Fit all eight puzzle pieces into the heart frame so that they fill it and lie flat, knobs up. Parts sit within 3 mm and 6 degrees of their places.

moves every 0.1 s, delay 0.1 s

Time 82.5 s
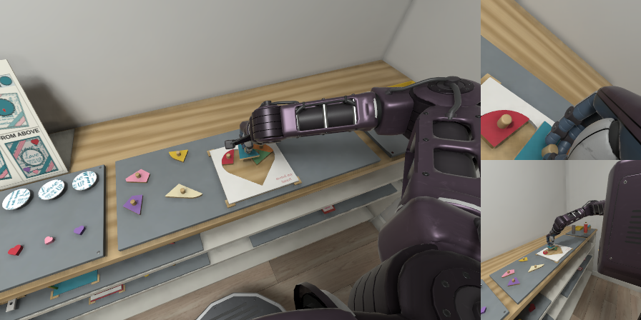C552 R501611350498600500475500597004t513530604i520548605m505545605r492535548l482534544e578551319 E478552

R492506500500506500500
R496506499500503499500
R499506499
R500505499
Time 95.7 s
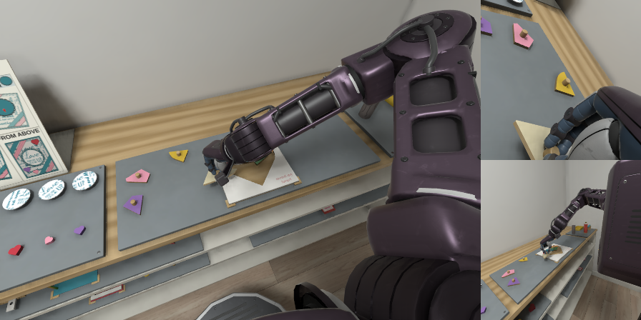C552 R488610327501600499421501561004t512529604i520545605m505547605r491536548l482535543e564533325 E478552

R528498511500481500500e532496483
R528499510500482499500e525492484
R529500509500482499500e519489485
R527499510500482500500
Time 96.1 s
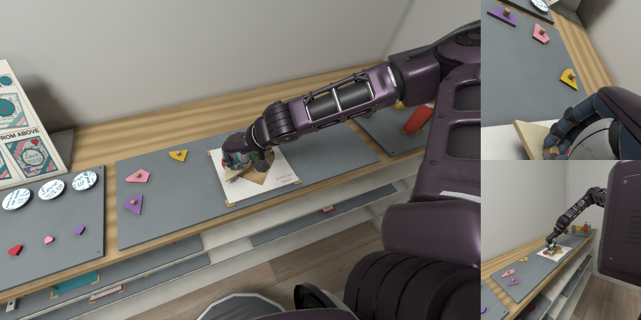C552 R500610331501600499408502539004t512529604i520545605m505547606r491536547l482535543e577531318 E478552

R526499512501483500500
R525501512501483500500
R526503510501483500500
R523504508500484500500e522531488
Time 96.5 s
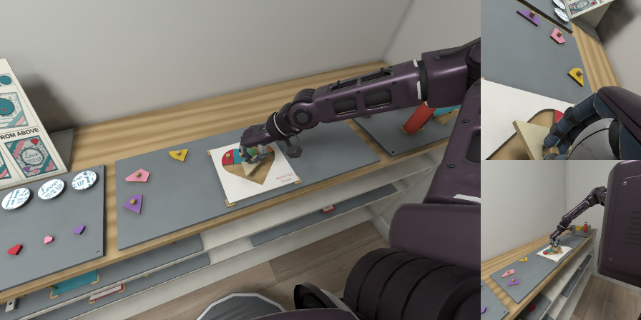C552 R514610337501600500401501514004t513530604i520545605m505547606r491536547l482535543e587534312 E478552

R520504507500486500500
R514505505500489500500
R509506504500492500500e504513498
R505507502
